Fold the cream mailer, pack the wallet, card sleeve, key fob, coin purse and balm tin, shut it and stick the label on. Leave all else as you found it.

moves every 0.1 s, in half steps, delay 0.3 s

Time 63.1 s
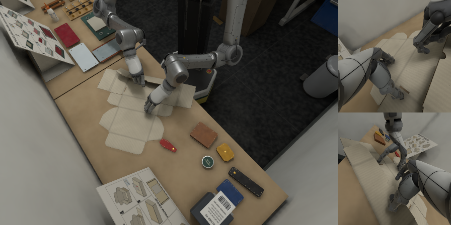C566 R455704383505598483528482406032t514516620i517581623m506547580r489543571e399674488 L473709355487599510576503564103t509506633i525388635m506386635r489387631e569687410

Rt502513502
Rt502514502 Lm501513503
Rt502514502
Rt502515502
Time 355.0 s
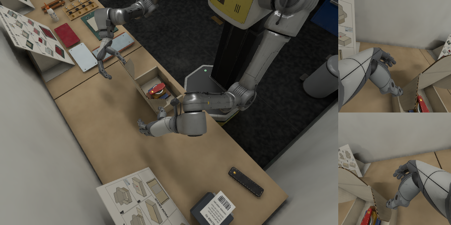C566 R430672380556560444420521443080t511503634i525599635m507599635r489600631e462674495 L473673321464560571579479557080t511497634i525401635m507401635r488401632e573682346

R551494489t501505500i500495500m500495500r500495500 L507492550t501495500i500505500m500505500r500504500e509512514
R541496484t501505500i500495500m500495500r500495500 L500496540t501495500i500505500m500505500r500505500e514506499
R531498482t501505500i500495500m500495500r500495500 L494498536t501495500i500505500m500505500r500505500e508502498
R527498481t501505500i500495500m500495500r500495500 L493498530t501495500i500505500m500505500r500505500
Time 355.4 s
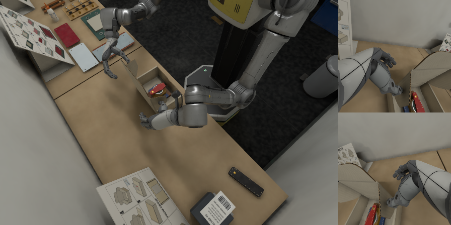C566 R440671378556561443420521443068t512509634i525594635m507594635r489595631e465677494 L475672330464561571579479558070t512492634i524406635m506406635r489405632e575686351

R523498481t501504500i500495500m500495500r500495500 L491498528t501496500i500505500m500505500r500505500
R519498481t501504500i500495500m500495500r500495500 L489498525t501496500i500505500m500505500r500505500
R515498481t501504501i500495500m500495500r500495500 L487498521t500501500i500505500m500505500r500505500
R511500481t500498500i500495500m500495500r500495500 L485498515i500505500m500505500r500505500e492498500
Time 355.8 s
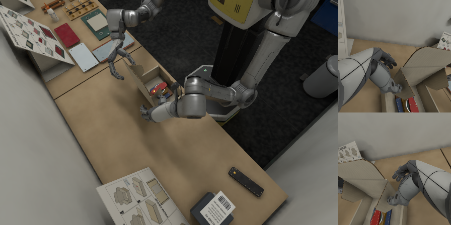C566 R446671375556561444420521443056t513515634i525587635m507587635r489588631e467679491 L473671336464560571579479557058t513487634i524412635m506413636r489411632e575686351

R507500480i500495500m500495500r500495500 L485500513i500505500m500505500r500505500e496494492
R503500482t500498500i500495500m500495500r500495500 L488500509i500505500m500505500r500506500e501492486
R501498486i500495500m500495500r500495500 L488498505i500505500m500505500r500506500e501492484
Ri500495500m500495500r500495500 L496498502i500505500m500505500r500506500e503494488
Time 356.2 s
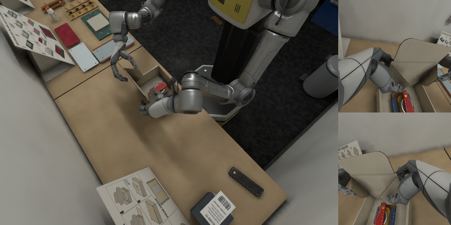C566 R448671371556560444421521443049t513517634i525581635m506581635r489582631e467679488 L471671340464560571579479557053t512487634i524418635m506418636r489417632e574686352

R502496502i500495500m500495500r500495500 L502496498i500505500m500505500r500506500
R502496506i500495500m500495500r500495500 Li500505500m500505500r500506500
R502496504i500495500m500495500r500495500 Li500505500m500505500r500506500
Ri500495500m500498500r500495500 Li500505500m500506500r500506500
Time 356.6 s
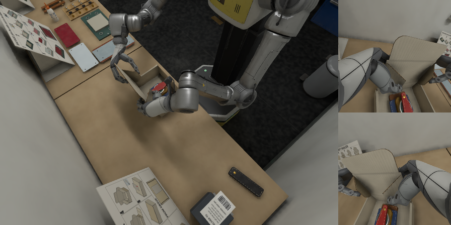C566 R448671368556561444421521443045t513514634i525575635m506575635r489576631e467679486 L468671341465560571579479557047t512488634i524425635m506425636r489424632e575685349

Ri500495500m500501500r500499500 Li500505500m500501500r500500499
Rt501510499i500497499m500498499r500499500 Li500505500
Rt502523497i499492497m500494498r500497499
Rt503533493i498486494m500491497r500495499 Lt501483499i499506497m500505498r500501500
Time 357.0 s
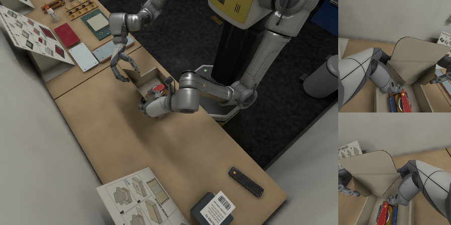C566 R448671369556561444420521443040t512512634i525568636m506570636r489570632e467679486 L468671340464560571579479557041t512489634i524432636m506432636r489431632e575685349

Rt502529493i498483494m500491497r500495499 Lt503471496i499512495m500509497r500502500
Rt500521494i498481493m499488496 Lt503464492i498516493m500510496r500504499
Rt497508498i498486496m500493499r500498500 Lt501476493i498514494m500507497r500504499
Rt497506499i498488497m500495500 Lt499484495i498517494m499511497
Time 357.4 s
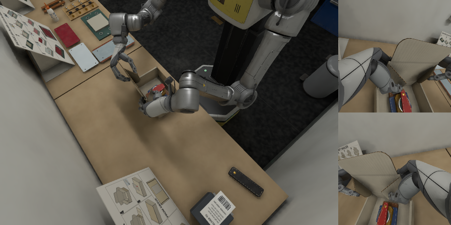C566 R448671369556561444420521443010t516536631i524561633m506563633r489566631e467679486 L468671341464560571579479557030t513482634i524437634m506434635r489430631e575685349

Rt496508498 Lt496495499i499513496m500506500r500501500
Rt497512497i498488496m500494499r500499500 Lt496494499i497512497m500506500
Rt497515496m500493499 Lt497489497i496511497m500507499
Rt497516495i498488496r500499500 Lt497486496i497512496m500507498
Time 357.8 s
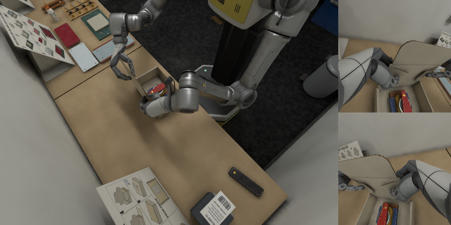C566 R448671369556561444420521443004t516536632i524555633m506558633r489563631e467679486 L468671341464560571579479558003t516464631i526446632m506443633r489435630e575685349

Rt497517495m499493498r500499500 Lt497483495i497512496m500507498r500501500
Rt497521493i498487495m499492497r500498500 Lt498479493i497512494m499507497
Rt497524491i497486494m499491496r500498499 Lt498476491i497514493m499507496r500502500
Rt498527489i495486493m499491495r500497499 Lt498474490m499507496
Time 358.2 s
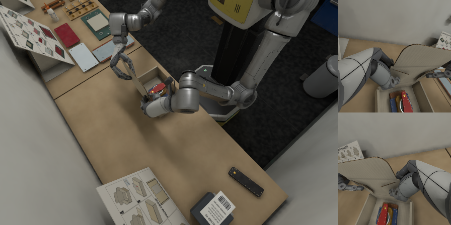C566 R448671369556561444420521443003t516535633i524553634m507556635r489562631e467679486 L468671340464560571579479558003t516467633i524449634m507446634r489435630e575685349

Rt497528489i494488494 Lt498471490i494513494m499510496r500502500
R506498500498500500500t497528489i493489494 L502498504500500502500t498472490i495514494r500502500
R514500507492500510500t497528489m500491495 L509498510494500510500t497472490i495515493m500511495
R521500513485498519500t497527489i494488494m500490494 L519500517487500519500t497472489i496516492m501511494r500502500
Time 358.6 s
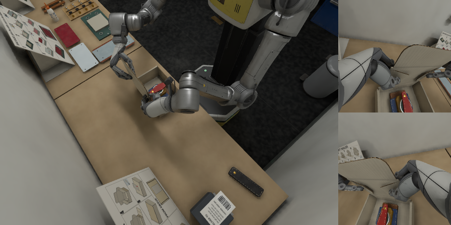C566 R448671369556561444420521443002t516534633i528551634m506554635r489559630e467679486 L469671340464560571579479558003t516467633i525450634m506447634r489437630e575685349

R527500517483498523500t496526489i495485492 L525498521483500523500t497472489
R529500515483500523500t496526490i494486493 L525500521483500523500t496472489m497509495r500502500
R527502515483500523500t496526490i493487494 L523502519485500523500t496472489
R527504515483500523500t496527490i493488494 L523504519485500523500t496472489r500502499
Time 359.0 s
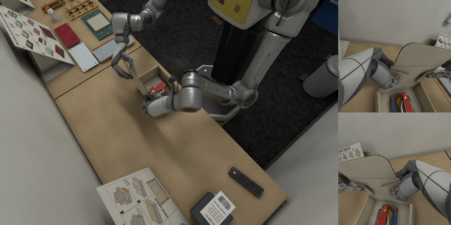C566 R450671371551561440419510442002t516535633i528552634m507554635r489559630e472683491 L471671342459561567580490559002t516467633i524450634m509448635r489439630e581689353

R527506515483500523500t496527490 L523504519485500523500t496472489i496515493m497510494
R527508515483500521500t495526489i493487493 L523506519485502523500t495472489
R527510513485498521500t495526490 L521510517485502521500t495472489i496515493m500512493
R525512513485498521500t495526490 L521512517485500521500t495472489i496513493m502512492
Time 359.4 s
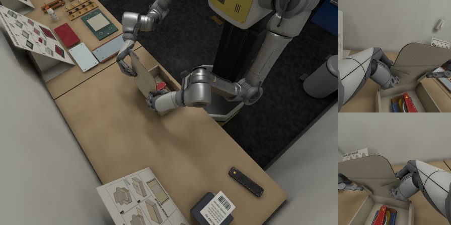C566 R454671374541561432419491442002t516535633i528552635m507554634r489559630e481688497 L475671345449562560580509559002t516467633i524450634m507448635r489441630e589694360

R525514513485500521500t495526490 L521514517485500519500t494471489m502512492
R525516513485500519500t495526490 L521516517487500519500t494471489m501512493
R523518511485500519500t494526490m498489494 L521518517487500519500t493471488m499510494
R521518511487500517500t494526490i493487494 L519518517487500517500t493470489i497511495m499510494
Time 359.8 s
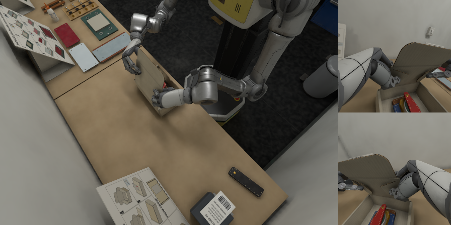C566 R458672377533559427421474444002t516535633i528552634m507554634r489559630e487692501 L478672348441560554578526557002t516468633i524450634m505449634r488442629e595697365

R514514507491500512500t494526490m499488493 L513514511491500512500t493470488m501512492
Rt494526490m501486491 Lt492470488i497509496
Rt494527489m503485490 Lt492470488i495507497m499511493
Rt493527489 Lt492470488
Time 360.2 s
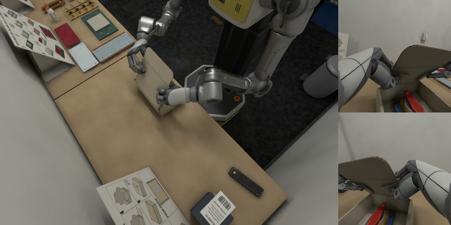C566 R462674380525555420426457448003t516534633i526552634m503555634r489558629e499696507 L483674351433556548573543553002t515469633i526452634m505449634r489442629e605700373

Rt493526490m499488493 Lt492471488i496509496
Rt496519494i497490496m500491495 Lt491471489i497512495
R504506502t498507498i499497498m500497498 Lt491472489i497511495
R503506510t500499500i499500500m499500500 Lt490472489i496510495m499513492
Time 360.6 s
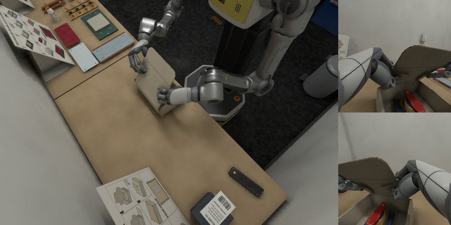C566 R462675380524554420427456448002t516534633i525552634m506554634r489558629e499696507 L483675351432556547573544553002t516468633i524450634m506448634r489442629e605700373

R495506526i499500500m499500500r500501500 Lt490471489i496509496
R482504543t500499500i499500499m499499499r500501500 Lt490471489
R471500561t500499500m500499499r500501500 Lt490471489i499512494
R462490570502500500500t500498499i500501498m500500498r500503500 Lt490471489
